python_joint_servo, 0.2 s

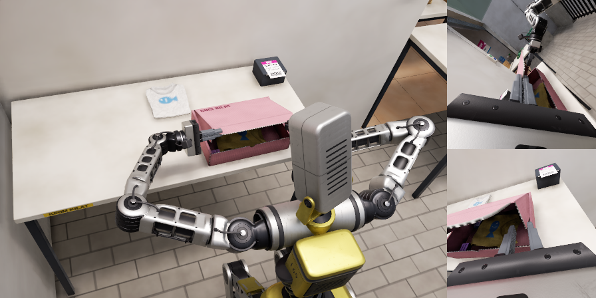R joints 121 52 -122 139 -154 63 104, 472 -136 127, 89 21 -41, 19 -98 -9, 24. L joints 111 69 -118 100 12 59 15, 437 167 199, 5 -100 0, -44 -2 -90, 2. Torso joints 255. Base. Camera -400 495 1196, 59 -25 -77, -28 -95 9
right.servo_j([2.114, 0.910, -2.132, 2.431, -2.689, 1.092, 1.822])
right.gripper.move(0.024)
left.servo_j([1.940, 1.207, -2.060, 1.748, 0.201, 1.030, 0.270])
left.gripper.move(0.002)
torso.move(0.255)
base.move(0.000, 0.000, 0.000)

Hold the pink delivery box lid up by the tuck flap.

right.servo_j([2.086, 1.058, -2.103, 2.422, -2.675, 0.938, 1.650])
left.servo_j([1.939, 1.208, -2.059, 1.749, 0.204, 1.029, 0.270])
left.gripper.move(0.000)
torso.move(0.254)
